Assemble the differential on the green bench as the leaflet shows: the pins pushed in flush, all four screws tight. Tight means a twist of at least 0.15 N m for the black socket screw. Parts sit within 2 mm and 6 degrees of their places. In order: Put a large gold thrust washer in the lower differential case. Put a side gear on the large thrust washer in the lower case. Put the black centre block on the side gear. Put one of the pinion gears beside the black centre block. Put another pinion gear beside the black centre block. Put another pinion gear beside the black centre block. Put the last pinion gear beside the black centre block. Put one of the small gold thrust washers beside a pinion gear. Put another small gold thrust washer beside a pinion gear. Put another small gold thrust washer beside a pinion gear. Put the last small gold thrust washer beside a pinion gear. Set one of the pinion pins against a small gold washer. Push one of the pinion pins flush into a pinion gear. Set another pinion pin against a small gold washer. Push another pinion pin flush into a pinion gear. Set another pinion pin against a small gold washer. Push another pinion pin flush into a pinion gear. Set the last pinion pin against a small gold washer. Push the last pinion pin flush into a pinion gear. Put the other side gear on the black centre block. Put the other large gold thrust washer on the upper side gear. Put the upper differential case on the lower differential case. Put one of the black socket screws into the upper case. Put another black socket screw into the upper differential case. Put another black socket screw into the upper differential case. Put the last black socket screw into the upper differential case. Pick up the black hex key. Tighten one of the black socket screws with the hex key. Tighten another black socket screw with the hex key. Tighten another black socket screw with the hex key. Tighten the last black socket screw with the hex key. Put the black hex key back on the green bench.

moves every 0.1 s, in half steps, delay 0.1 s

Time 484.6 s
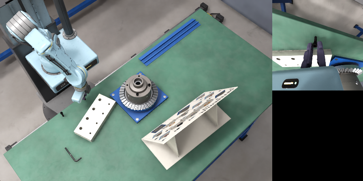C560 R415854443500600500531500595013e373735459

R500500500500500500494
hold
hold
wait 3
R500492500
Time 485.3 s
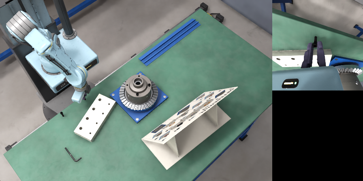C560 R415854443500600500531500595012e373735459

R502482502
R504472502e483490517
R506466502
R506460500
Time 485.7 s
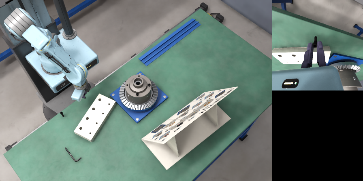C560 R416850443500600500531500595012e371733461

R512452501
R526450502500498500500
R540454503500494500500
R552462504500492500500
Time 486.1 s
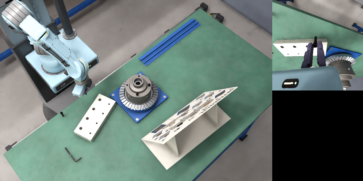C560 R420839444500600500530501595012e369730469

R558466506500490500500
R562468508500490500500
R560468508500490498500
R560470506500490498500
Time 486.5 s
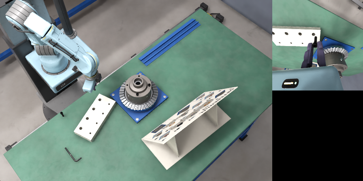C560 R435831445500600499522501598012e374730469

R560470506500492500500e522512477
R562470508500492500500
R564466508500490500500
R566468509500490500500
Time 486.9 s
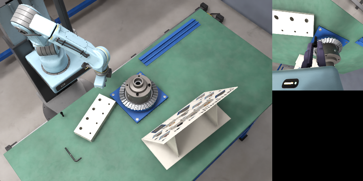C560 R448823447500600499515501599012e379733465

R568474505500492500500
R564484502500492500500
R560494504500494500500
R556498504500496500500
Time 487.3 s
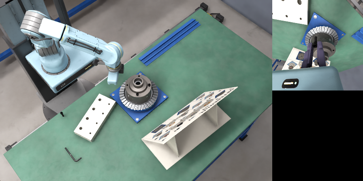C560 R463819448500600500509500600012e388737460

R550498501500496500500
R538502499500496500500
R528506498500496498500
R516512499
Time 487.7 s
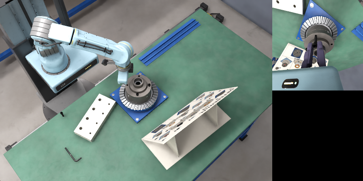C560 R472820448500600500506500600012e395741457

R508516499
R502520498
R500518498
R500510500
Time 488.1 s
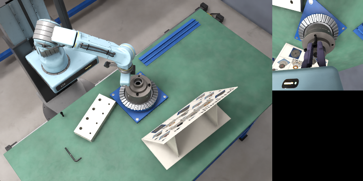C560 R473823448500600500506500600012e397742455

hold
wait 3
R498500498
R498502496
R498504498
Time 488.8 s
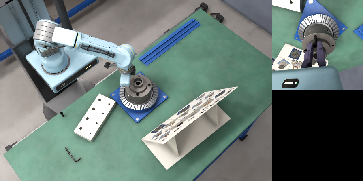C560 R473824448500600500506500600012e397742455

hold
R500504500
hold
R500502500
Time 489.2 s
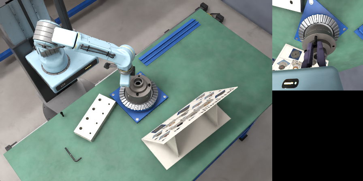C560 R473825447501600500506500600012e397743454

R500502500
R500504500
R500506500
R500506502
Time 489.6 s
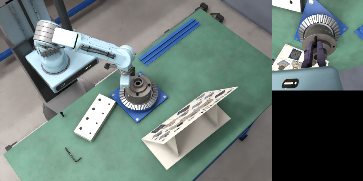C560 R473826447501600500506500600012e397743454

R500508500
R500508500
R498508500
R500508500
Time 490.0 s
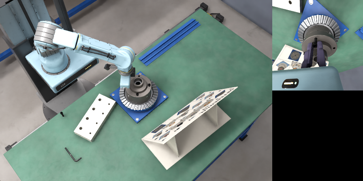C560 R472828447500600500506500600012e398743454

R500508498
R500508500e501506490
R498508502
R498508500
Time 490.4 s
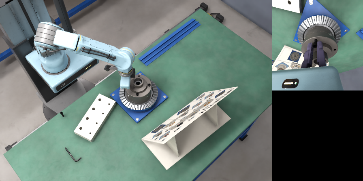C560 R472829447500600500506500600012e398744453

R500506500
R500506500
R500506500
R502506502
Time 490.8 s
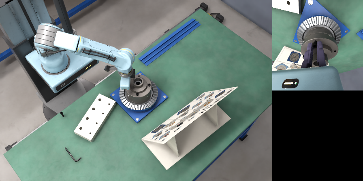C560 R472831447500600500506500600012e398745452

R502504502
R502504500
R500504500
R500500500
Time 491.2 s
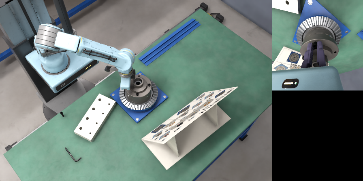C560 R472832447500600500506500600012e399745452

hold
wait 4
R500500500500500500515
R502500500500500500507
hold
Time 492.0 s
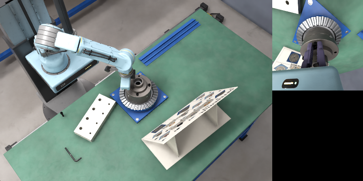C560 R473832447500600500506500600019e399745452

R500500500
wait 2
R500498504
R500496504500500500504
hold
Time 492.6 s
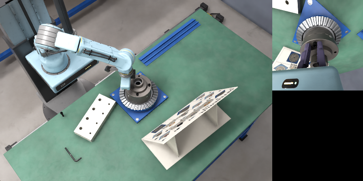C560 R473831448500600500506500600019e399745452

hold
R500500500500500500497
hold
hold
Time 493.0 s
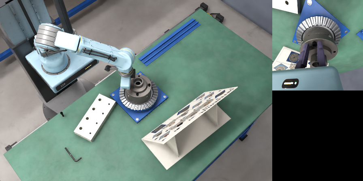C560 R473831448500600500506500600021e399745452

R498500500
R492498499
R484496501500502500500
R474494502500506500500
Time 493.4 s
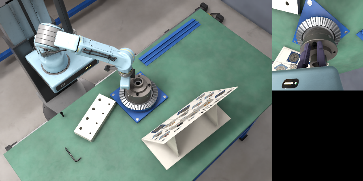C560 R471831448500600500506500600020e397744453

R470494504500508500494
R475498508500516498500
R487502513498524496491
R499506520498528496500
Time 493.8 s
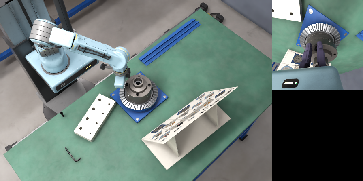C560 R466830449501600499514500599014e394741455

R505508520498530496497
R507510521498532496500
R507510521498530494500
R507512519498528494500
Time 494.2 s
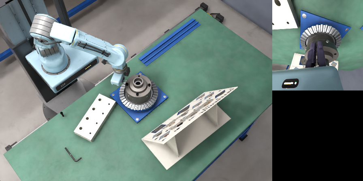C560 R467832454505600497539501592005e395738461

R509512517498528496495
R509514513498526496500
R509516513498524496500
R509516511498522496500
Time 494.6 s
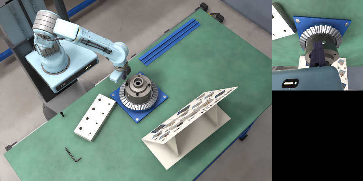C560 R468835457507600494557500582000e398738464

R511516511496520498500
R511518511496520498500e520506503
R511518509498520496500
R510514507498518496500
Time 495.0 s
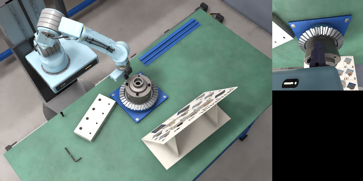C560 R471838459508599491568501573000e401738465

R506508506498512498500
R502504504498506500500
R500502500500502500500
hold
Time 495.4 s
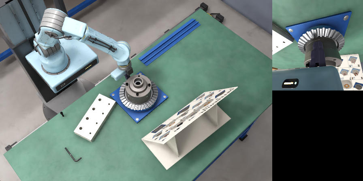C560 R472841461509599489575500566000e404739466

hold
R502500498
R504500496
R504502496
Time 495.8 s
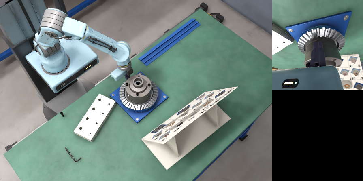C560 R472841460509599489575500566000e404739466

R504500496
R502500496
hold
R502502498
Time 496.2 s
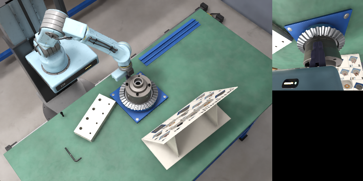C560 R473841460509599489575500566000e404740465

R504500498
R504500498
R502500498
R502502496
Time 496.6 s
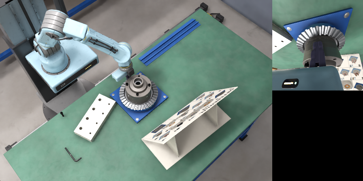C560 R474841459509599490575500566000e405740465

hold
R504500496
R504500496
R504500494
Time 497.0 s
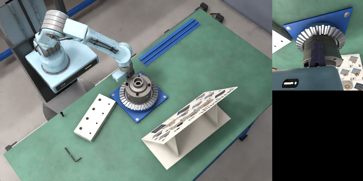C560 R474841459509599490575500566000e405740465

R505500492
hold
hold
R498498498
R492496503
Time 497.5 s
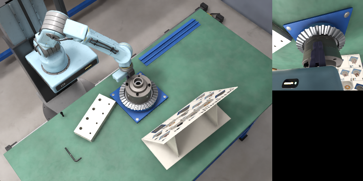C560 R474841459509599490575500566000e405740464

R481492511
R473492516500502500506
R461494507502504502500
R454496495502506502507
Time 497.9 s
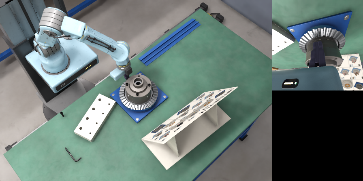C560 R470840461509599490575500566001e402738467

R447496482504508502500
R442496474506510504504
R434494467506512504500
R432490465506512504504
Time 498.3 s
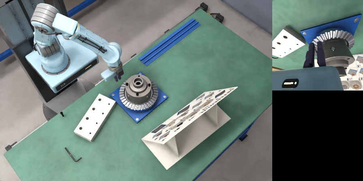C560 R457839457506600492580500560010e392733469

R430490465506512504500
R432492467506512504504e454488505
R430492467506514504500
R432492463506514504504
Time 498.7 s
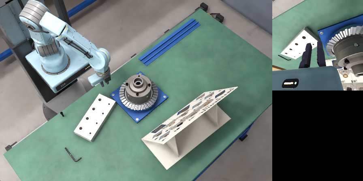C560 R441837449503600496585500552018e381730470

R435494461504512504500
R433498459504512502500
R435502461504516502500
R439504462502518502500
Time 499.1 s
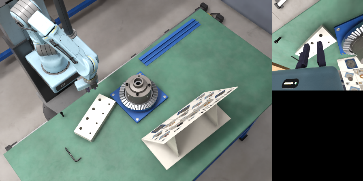C560 R427836441500600500590500543022e375729472

R441506460500518500500
R439506456500518500500e472502492
R437508455500518502500
R435506457498518500500
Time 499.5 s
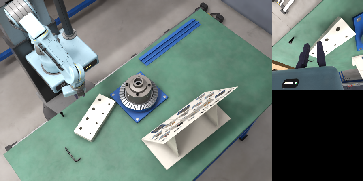C560 R413837432500600500595500530022e369729471

R437504459498518500500
R439506460500518500500
R445516462500516500500
R448524466500514502500
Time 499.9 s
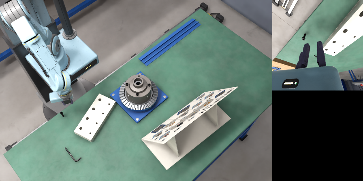C560 R399839423500600500599500517022e364730469

R461534479500508502500
R475542490500504500500
R486540497
R492534497
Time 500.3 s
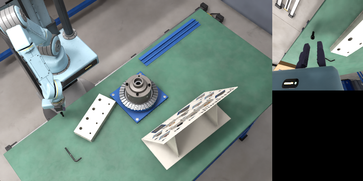C560 R391847419500600500599500511022e363733461

R496528498
R498524500e498510478
R500522502
R502520500
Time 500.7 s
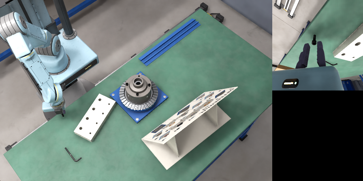C560 R391853419500600500599500511022e362736456

R502512500
hold
hold
hold
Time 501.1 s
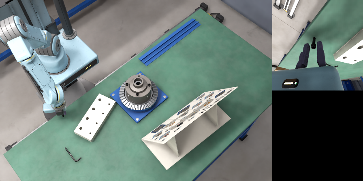C560 R391855419500600500599500511022e363736455

R500498500500500500497
R498498498500500500493
R496498496
R496498496
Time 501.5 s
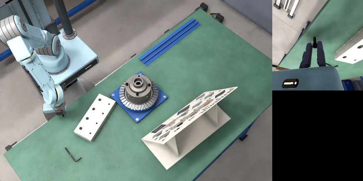C560 R390855418500600500599500511015e363736455

hold
hold
R500500500500500500497
hold
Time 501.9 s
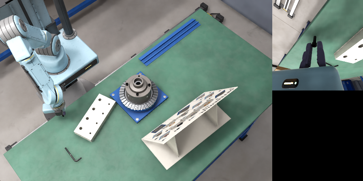C560 R390854418500600500599500511013e362736455

R500500500500500500494
R500500502500500500494
R500500502500500500494
R500500500
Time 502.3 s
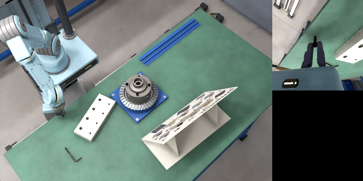C560 R390854418500600500599500511012e363736455

hold
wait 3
R502492500
R502482502
R504474502
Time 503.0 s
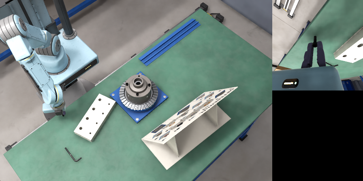C560 R390852418500600500599500511012e362735457

R504468502
R504460504
R508454507
R523452510
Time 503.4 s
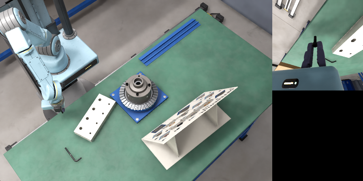C560 R392844419500600500599500511012e362732464

R539456517500502500500
R552466526
R558474532500502500500
R560478534500504500500
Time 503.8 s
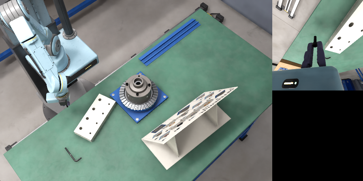C560 R402836424500600500600500510012e367729472

R562480534
R562482532500502500500
R562486534500504500500e516500505
R562484534
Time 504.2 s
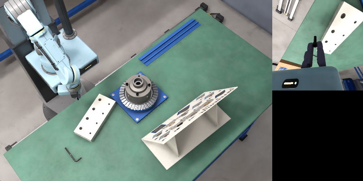C560 R414832431499600499600501507012e371728475

R562482532502504498500
R564482535
R562484532500502500500
R564482531500504500500
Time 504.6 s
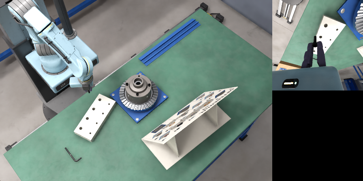C560 R430828439500600500600500504012e376728476

R564480529
R564482531500504500500
R564482533500504500500
R562484530500504500500
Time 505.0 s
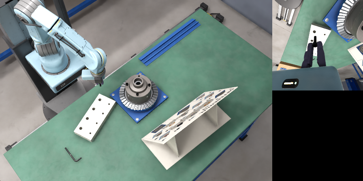C560 R443824445499600500600501501012e380729475

R564484529500504498500
R566486527500504498500
R568484525500504500500e536516478
R568482527500506500500
